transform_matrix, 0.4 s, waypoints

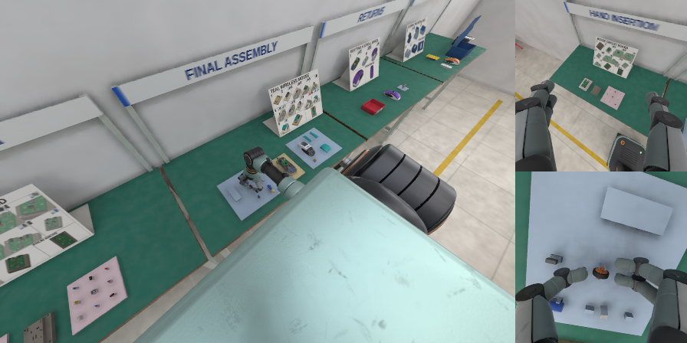R 454 -310 20, 1 14 -99, 97 23 4, 34, tips 0 -26 129, 12 25 131, -12 25 130. L 306 377 700, 63 38 -68, 39 -91 -14, 126, tips 0 75 145, 12 -74 147, -12 -74 147. Base. Head -42 56. Camera 104 -47 814, 42 -38 -83, -67 -74 0
right matrix: -0.228 0.974 0.008 0.454 0.964 0.225 0.143 -0.310 0.138 0.040 -0.990 0.020; gripper: 0.034; thumb: 0.000 -0.026 0.129; index: 0.012 0.025 0.131; middle: -0.012 0.025 0.130
left matrix: 0.666 0.394 0.633 0.306 0.181 -0.909 0.375 0.377 0.724 -0.135 -0.677 0.700; gripper: 0.126; thumb: 0.000 0.075 0.145; index: 0.012 -0.074 0.147; middle: -0.012 -0.074 0.147
base: 0.000 0.000 0.000
head: -0.733 0.976

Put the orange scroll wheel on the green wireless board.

right matrix: -0.221 0.975 0.014 0.455 0.967 0.217 0.137 -0.310 0.131 0.044 -0.990 0.013; index: 0.012 0.025 0.130
left matrix: 0.665 0.394 0.634 0.306 0.181 -0.909 0.375 0.377 0.724 -0.135 -0.676 0.700
